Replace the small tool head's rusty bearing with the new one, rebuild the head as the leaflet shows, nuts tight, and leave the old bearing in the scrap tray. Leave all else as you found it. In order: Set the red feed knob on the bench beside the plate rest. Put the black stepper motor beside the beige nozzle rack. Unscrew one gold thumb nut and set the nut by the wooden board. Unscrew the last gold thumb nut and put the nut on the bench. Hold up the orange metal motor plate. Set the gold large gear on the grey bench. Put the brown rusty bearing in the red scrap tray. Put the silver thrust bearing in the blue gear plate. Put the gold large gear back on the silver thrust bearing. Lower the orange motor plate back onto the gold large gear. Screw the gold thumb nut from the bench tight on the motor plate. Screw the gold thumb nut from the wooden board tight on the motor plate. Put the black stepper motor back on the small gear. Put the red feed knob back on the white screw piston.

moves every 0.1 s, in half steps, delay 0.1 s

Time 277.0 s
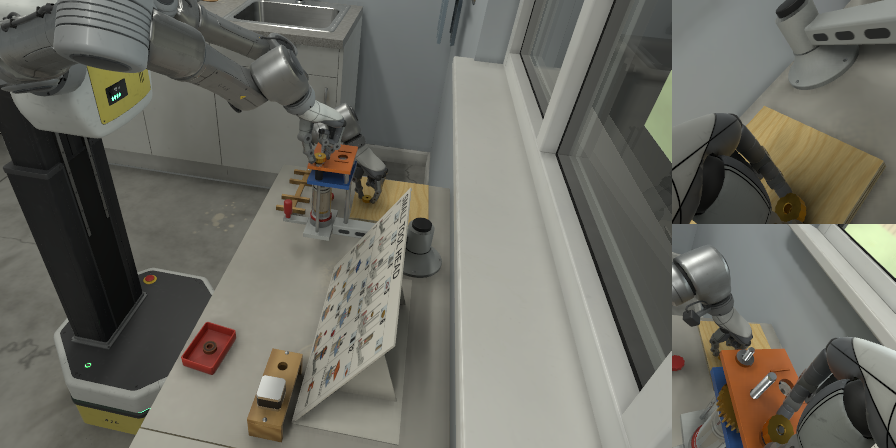C537 R500628485498600500589502545011t516532634i516570635m507549567r489546560e433541405 L536693542500600500415500552012t515469634i516432636m507451567r489453560e463622625

R497498501499618497500t500511497 Lt500486496
R497498501498618499500t500511497e561484598 Lt499486496
R496498500497618501500t500512497 Lt499486496
R496498500496616500500t500512497 Lt499486496
R496498500496606500500t501512497e544500596 Lt499486496
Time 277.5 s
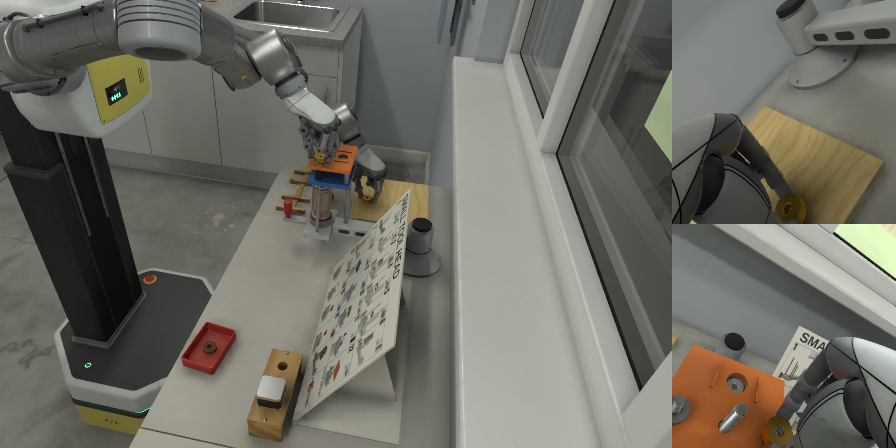C537 R500628485500600502583501445012t515531634i517569635m507549567r489546560e446541422 L536693542500600500415500552011t515469634i516432636m507451567r489453560e463622625

R496498500497590501500t501511497i502488496 Lt499486496
R496498500497560501500t500505499i501495499 Lt499486496
R496498500497528501500t500499500i500501500 Lt499486496
Lt499486496
R496498498499498502500t500499500 Lt499486496
